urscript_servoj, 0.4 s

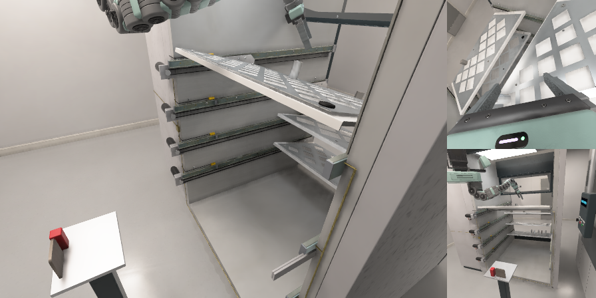R joints 42 38 -35 5 13 -29 43, 822 181 1434, 51 13 -85, -8 -98 -19, 110. Torso joints 527. Base. Camera 683 -909 1555, -16 83 -53, 98 20 0
servoj([0.7398, 0.6609, -0.6172, 0.0880, 0.2186, -0.5063, 0.7586])
rq_move(0)
set_torso([0.527])
set_base([0.000, 0.000, 0.0000])

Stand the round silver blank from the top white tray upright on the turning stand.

servoj([0.5027, 0.6603, -0.5631, 0.0566, 0.2389, -0.5060, 0.4540])
set_base([0.000, 0.000, 0.0001])
